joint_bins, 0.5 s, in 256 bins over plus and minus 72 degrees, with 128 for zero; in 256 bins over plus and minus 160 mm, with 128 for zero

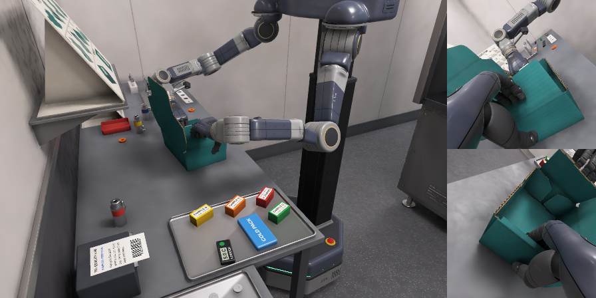R joints 34 61 -73 61 94 -79 -78, 527 -123 24, 0 3 -100, -12 99 3, 3, tips 16 40 123, 24 58 126, 4 58 126, -11 57 121, -27 56 109. L joints 33 41 -33 70 87 -94 -76, 515 123 102, 3 -47 -88, -6 88 -47, 55, tips 15 -11 125, 21 -79 126, 4 -82 125, -13 -83 122, -28 -86 110. Torso joints 604. Base. Camera 840 926 570, -37 -79 -50, -89 45 -4

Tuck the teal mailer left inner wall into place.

128 128 128 128 128 128 128 1 129 128 128 128 128 128 128 128 128 128 128 128 130 128 128 121 124 124 129 121 138 129 155 128 128 128 129 127 128 128 127 128 128 128 128 128 128 128 128 128 128 128
